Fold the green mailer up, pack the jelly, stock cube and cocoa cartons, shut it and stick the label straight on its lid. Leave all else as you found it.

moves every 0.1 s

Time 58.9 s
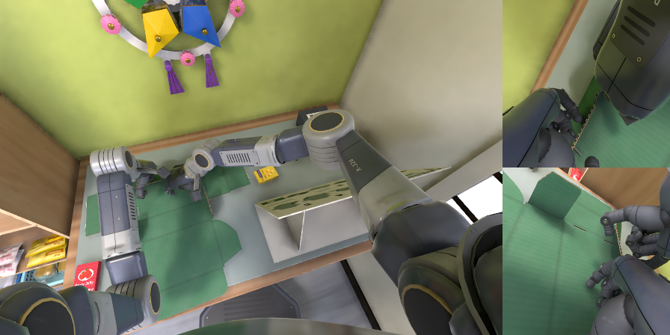C557 R446668334500600500400500502049t515503624i515589625m506544574r490540566l479539559e540583322 L418660336481595474499473404030t516484607i516422607m506456574r490460566l479461560e442631254 E494557

hold
Rt503499501i501488501
Rt503499501i501489501
Li499500503
hold
hold
Ri501490500
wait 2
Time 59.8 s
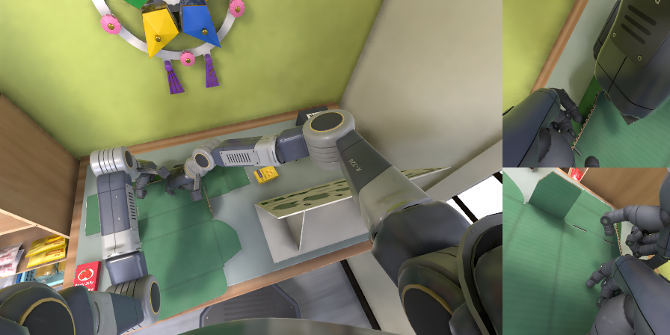C557 R446668334500600500400500502048t515504624i515590625m506544574r490540566l479539559e540583322 L418660336481595474499473404030t516484607i516422607m506456574r490460566l479461560e442631255 E494557

hold
L501510495
Ri501491500 L500506499496499499500i499499503
L498500504496498497500
L496494512495497498500
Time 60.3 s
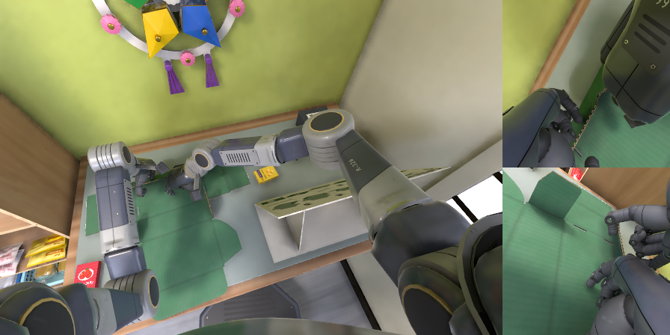C557 R446668334500600500400500502048t515504624i515590625m506544574r490540566l479539559e540583322 L417659337484594471500471404030t516484607i516422609m506456574r490460566l479461560e441630257 E494557

Rt503498500 L495490519494495500500
L496488524492495503500
L496489525490495505500
Ri501492501 L496486523492497505500i500501499
